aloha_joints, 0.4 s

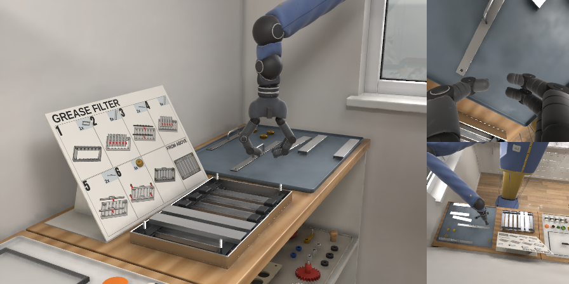R joints 97 42 -121 111 -64 -4 -57, 684 -244 53, 0 1 -100, -84 -55 0, 30, tips 0 -27 159, 15 25 160, -15 26 160. Torso joints 843. Base. Camera 56 973 488, 54 -80 -28, -83 -56 -1
[1.696, 0.728, -2.105, 1.933, -1.112, -0.070, -0.988, 0.20, 0.000, -0.027, 0.159, 0.015, 0.025, 0.160, -0.015, 0.026, 0.160, 0.843, 0.000, 0.000, 0.000]

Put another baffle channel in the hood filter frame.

[1.705, 0.871, -2.104, 1.885, -1.134, -0.050, -0.872, 0.19, 0.000, -0.027, 0.159, 0.015, 0.025, 0.160, -0.015, 0.025, 0.160, 0.839, 0.000, 0.000, 0.000]
